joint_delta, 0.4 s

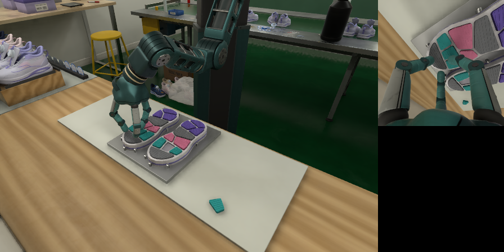R joints 47 26 90 -35 -88 -124, 366 -406 895, 7 -8 -99, 32 95 -6, 34, tips 0 -25 152, 22 13 153, -22 12 152. Torso joints 695. Base. Camera 934 -347 1300, -79 15 -59, 19 98 -1

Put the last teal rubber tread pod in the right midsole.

R402532452525514429499t500500500i500499499m500501500 B500500500
